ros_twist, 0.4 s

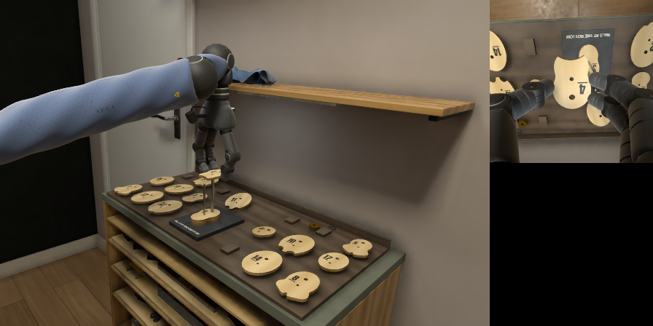R 889 -476 176, 2 -1 -100, 35 94 0, 46, tips 0 -35 176, 15 33 178, -15 34 178. Base. Camera 198 -949 441, 83 47 -28, 50 -86 4

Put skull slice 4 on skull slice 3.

twist: {linear: {x: 0.036, y: 0.080, z: -0.013}, angular: {x: 0.00, y: -0.02, z: 0.03}}
gripper: {position: 0.031}
thumb: {thumb_x: 0.000, thumb_y: 0.000, thumb_z: 0.000}
index: {index_x: 0.000, index_y: 0.000, index_z: 0.000}
middle: {middle_x: 0.000, middle_y: 0.000, middle_z: 0.000}
cmd_vel: {linear: {x: 0.000, y: 0.000}, angular: {z: 0.000}}
